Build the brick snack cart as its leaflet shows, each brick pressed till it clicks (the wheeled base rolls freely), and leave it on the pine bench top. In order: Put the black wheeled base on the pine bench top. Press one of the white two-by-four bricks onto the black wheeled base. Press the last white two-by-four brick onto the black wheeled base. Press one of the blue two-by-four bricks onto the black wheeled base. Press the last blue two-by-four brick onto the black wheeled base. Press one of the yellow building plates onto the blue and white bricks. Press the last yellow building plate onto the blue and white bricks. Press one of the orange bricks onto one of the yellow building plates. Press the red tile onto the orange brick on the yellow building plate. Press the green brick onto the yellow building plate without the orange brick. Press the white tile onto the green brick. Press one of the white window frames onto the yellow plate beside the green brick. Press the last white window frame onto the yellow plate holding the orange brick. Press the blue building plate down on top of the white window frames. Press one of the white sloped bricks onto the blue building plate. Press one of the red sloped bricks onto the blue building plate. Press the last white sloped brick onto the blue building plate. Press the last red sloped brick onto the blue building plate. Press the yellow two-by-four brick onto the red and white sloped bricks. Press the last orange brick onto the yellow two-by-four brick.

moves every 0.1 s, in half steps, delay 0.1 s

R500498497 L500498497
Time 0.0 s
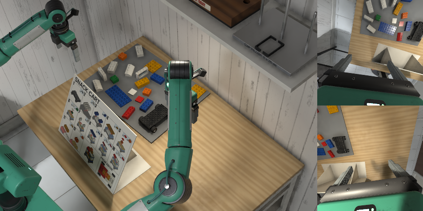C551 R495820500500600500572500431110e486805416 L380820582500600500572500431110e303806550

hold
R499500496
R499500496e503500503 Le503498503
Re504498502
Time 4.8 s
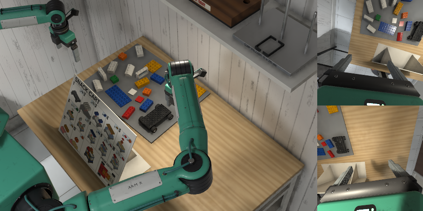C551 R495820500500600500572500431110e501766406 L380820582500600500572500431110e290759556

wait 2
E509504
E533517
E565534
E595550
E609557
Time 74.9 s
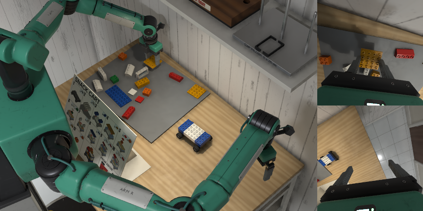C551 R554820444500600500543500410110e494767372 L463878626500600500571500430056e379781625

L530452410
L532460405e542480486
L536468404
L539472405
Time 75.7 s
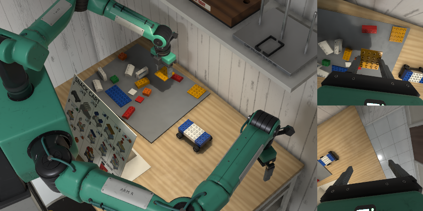C551 R554820444500600500543500410110e494768372 L479865587500600500571500430056e399775617

L539488396499502498500
L538494399
L535498403e568504449
L534500404
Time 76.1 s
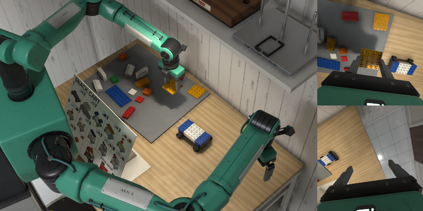C551 R554820444500600500543500410110e494768372 L488863566500600500570500429056e413776608

L535506403
L537512402
L537518406e565518427
Re503506505 L536522412
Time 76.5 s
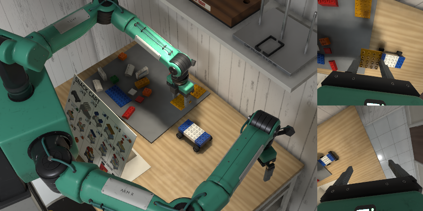C551 R554820443500600500543500410110e494768372 L495865547500600500570500429056e423778598

L529532424
L517540447
L509538475
L497538495
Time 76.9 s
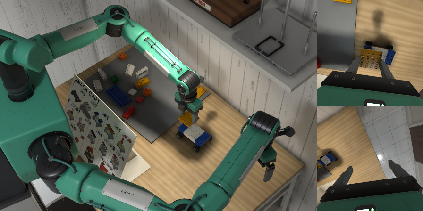C551 R554820443500600500543500410110e494769372 L502872531500600500570500429056e433783586

L495528503
L494520506
L497512502
L496508500
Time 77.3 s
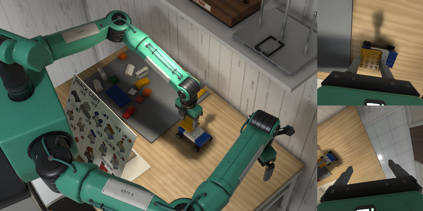C551 R554820444500600500543500410110e494768372 L502879531500600500570500429056e433788584

hold
hold
hold
hold
hold
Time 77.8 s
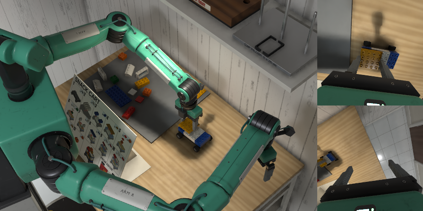C551 R554820443500600500543500410110e494768372 L502880531500600500570500429056e433789584

L497498502
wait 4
L497500499
hold
hold
hold
L496502500
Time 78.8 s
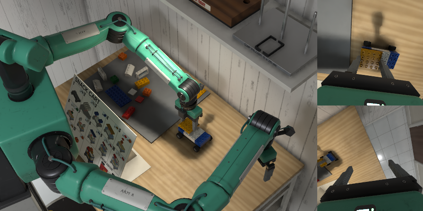C551 R554820443500600500543500410110e494768372 L502880531500600500570500429056e433789584

L495506498500502500500
L495508498e508502489
L496508500e508502489
L497504499e503506494
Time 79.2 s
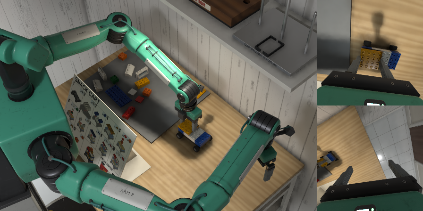C551 R554820443500600500543500410110e494768372 L501882530500600500570500428056e434789583

L497504499
hold
L497502502
hold
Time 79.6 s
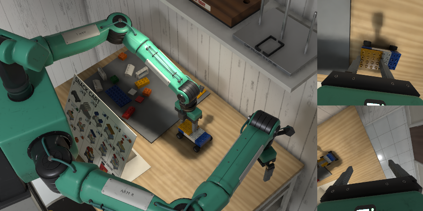C551 R554820443500600500543500410110e494768372 L501882530500600500570500428056e434789583

hold
L498502501500498500507
L499502503
hold
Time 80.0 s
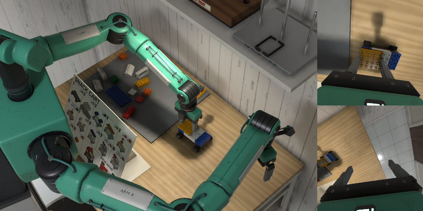C551 R554820443500600500543500410110e494768372 L501882530500600500570500429056e434789583

L497506504
L497516502
L495530503
L495542503
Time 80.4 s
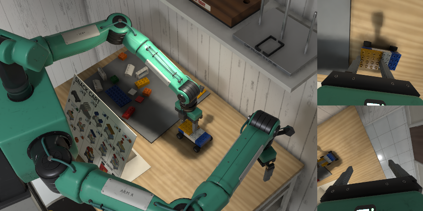C551 R553820443500600500543500410110e494768372 L502882530501600500570499429057e434790583

L495552503
L495548503
L493548504
hold
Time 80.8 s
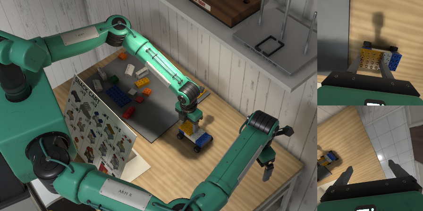C551 R553820443500600500543500410110e494768373 L502883530500600500570500429057e434791582

hold
L491520505500500500490
L491498505
L494492501e501492502
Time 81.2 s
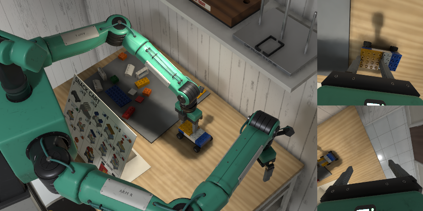C551 R554821444500600500543500410110e494769373 L502883530500600500570500429057e434791583

L495492498500500500514e504494495
L495492498500500500507e501496497
hold
L497498502
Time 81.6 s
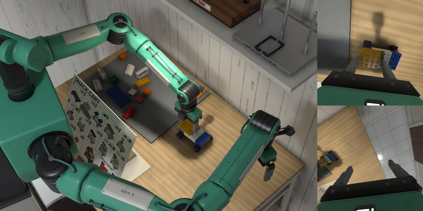C551 R554820443500600500543500410110e494768372 L501882530500600500570500429064e434789583

hold
hold
hold
hold
L498490501
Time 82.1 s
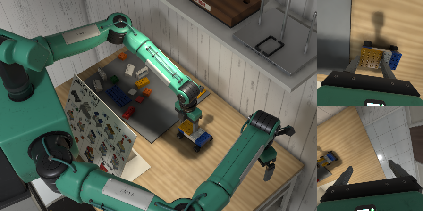C551 R554820443500600500543500410110e494768372 L501882530500600500570500429064e434789583

L499480503
L501466513
L501458527500498500503
L508460551
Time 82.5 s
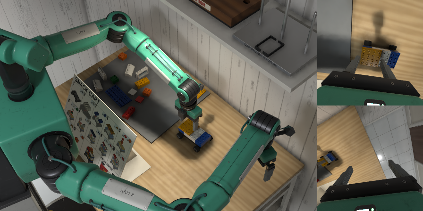C551 R554820443500600500543500410110e494768372 L502877532500600500570500429065e433786586

L514470570500498500496
L519480588e481494527
L520486594500498500500e483496523
L520492599500496500500e482502521
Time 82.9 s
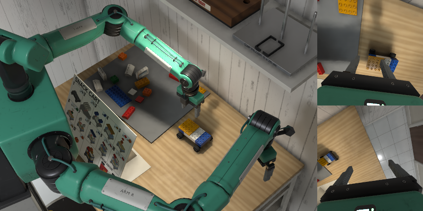C551 R554820444500600500543500410110e494769372 L505872547500600500571500430063e428784592

L517498600e485506518
L517504600500498500500e488508511
L519508604
L518514598502498499500
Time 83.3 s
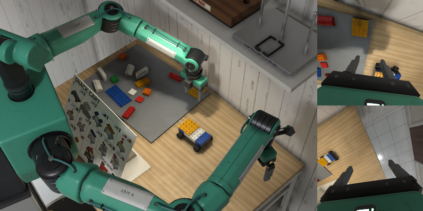C551 R554820443500600500543500410110e494768372 L509872569499600499573500431063e425785595

L515522592502496499500
L511530574
L508534555
L502534529
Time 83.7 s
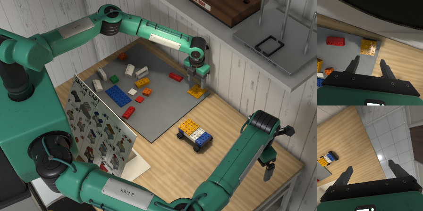C551 R554820444500600500543500410110e494768372 L512876585499600500574500433063e425789595

L498532508
L496522497
L496512497
L496504500
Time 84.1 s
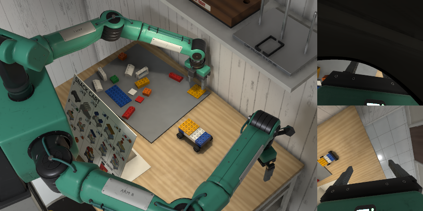C551 R554820443500600500543500410110e494768372 L513883589499600500574500433063e426794593

hold
hold
hold
L497522499
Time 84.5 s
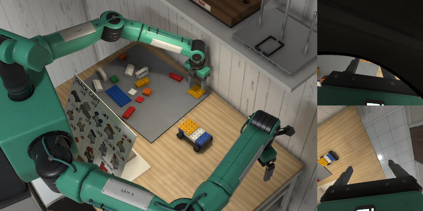C551 R554820443500600500543500410110e494768372 L513884589500600500574500433063e426795593

L495544498e511528475
L495544498
L497528499
L498514501
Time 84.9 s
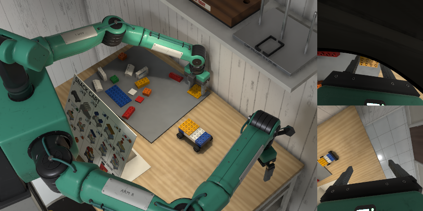C551 R554820443500600500543500410110e494768372 L513892588499600500574501433063e427798590

L498506501
hold
hold
L496498500499498498460
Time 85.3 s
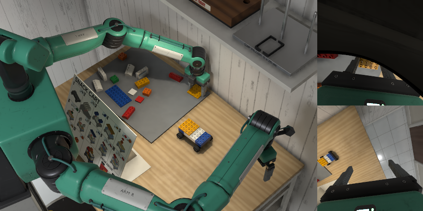C551 R554820443500600500543500410110e494768372 L513893589500600500574500433063e427800589

L496498500499498498460
L496498500500500500460
L497498499500502500490
L497498499500500500490
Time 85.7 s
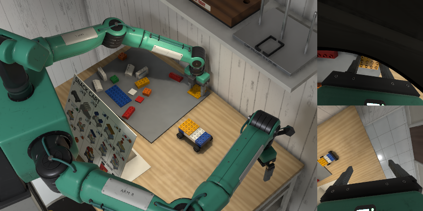C551 R554820443500600500543500410110e494768372 L513893589500600500574500433056e427800589

L496498500500500500490
hold
hold
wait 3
L496476489500508500500
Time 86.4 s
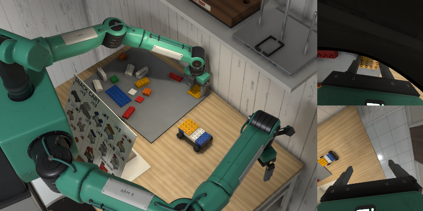C551 R554820443500600500543500410110e494768372 L513893589500600500574500433056e427800589

L496456472500518500500
L497446449500534500500
L494448428500550500500e511468499
L497450412500560500500e517468489
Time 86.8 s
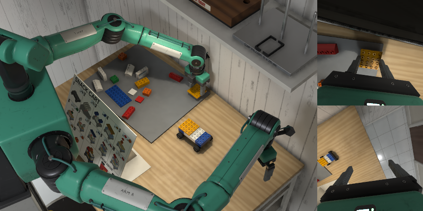C551 R554820444500600500543500410110e494768372 L513887583500600500564500423056e426796592

L499456407498562501500e519476480
L498464401498564501500e524484473
L497470403500564500500e525488470
L497472403500566500500e528492464
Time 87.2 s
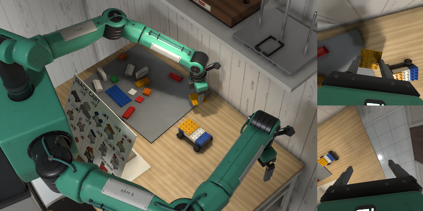C551 R554820443500600500543500410110e494768372 L513878563500600500524500403056e429789590

L498478410500564500500e525496463
L500480406498564501500e529496454
L500484404498564501500
L499484402500564500500
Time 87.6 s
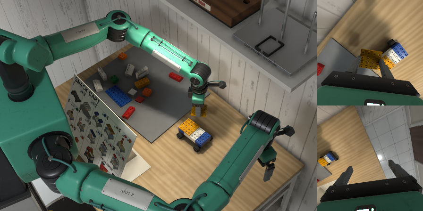C551 R554820443500600500543500410110e494768372 L513872540499600500470500404056e436786580

L497492403500562500500
L498502419499554498500
L499514441499542498500e520512454
L497524470500522500500
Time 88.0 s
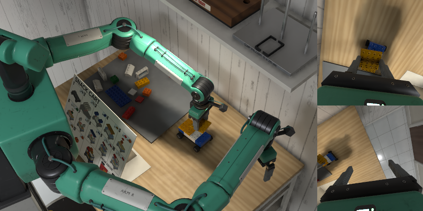C551 R554820443500600500543500410110e494768372 L514872523500600500436500423056e440788573

L497530490500508500500
L497528502
L497522502
L498512501
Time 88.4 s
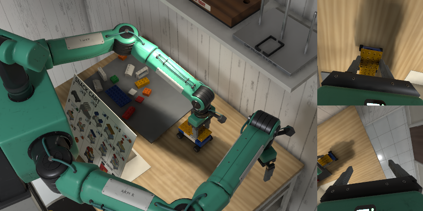C551 R554820444500600500543500410110e494768372 L514878519499600500428500430056e441791568

L498506501
L498502501
hold
L497498502
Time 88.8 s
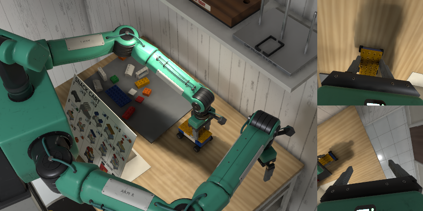C551 R554820443500600500543500410110e494768372 L514880519500600500428500430056e441792568

hold
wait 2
L498500501
hold
L496500500
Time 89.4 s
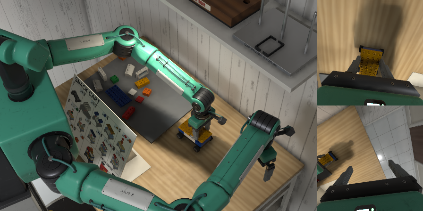C551 R554820443500600500543500410110e494768372 L514880519500600500428500430056e441792568

hold
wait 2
L494500501
L491502500
L491506500
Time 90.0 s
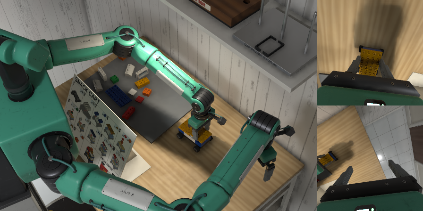C551 R554820443500600500543500410110e494768372 L514880519500600500428500430056e441793568

L493506504
L495506503
L497504502
hold
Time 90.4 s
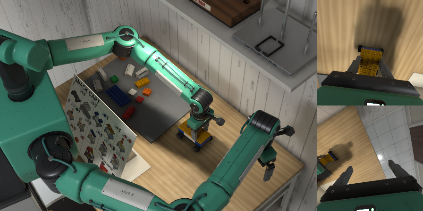C551 R554820443500600500543500410110e494768372 L513882519500600500428500430056e441793569

hold
L497496502
L497492502
hold
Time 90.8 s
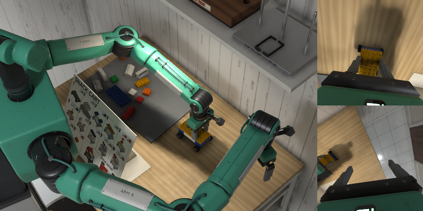C551 R554820443500600500543500410110e494769372 L513882519500600500428500430056e441793569

hold
L496500505
L495506507
L496506505
